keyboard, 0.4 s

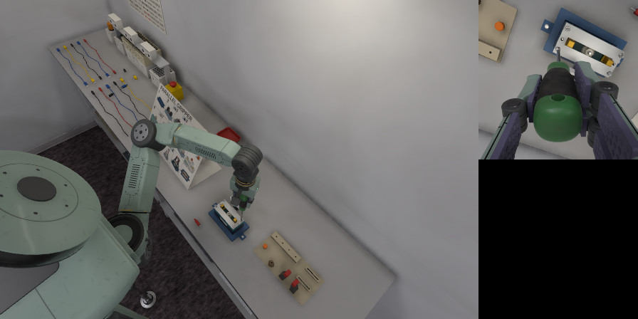R 40 860 450, 0 100 0, -91 0 41, 30. Base. Camera 1094, 2 81 59, 100 -3 0

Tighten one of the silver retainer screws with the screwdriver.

> q45 x30
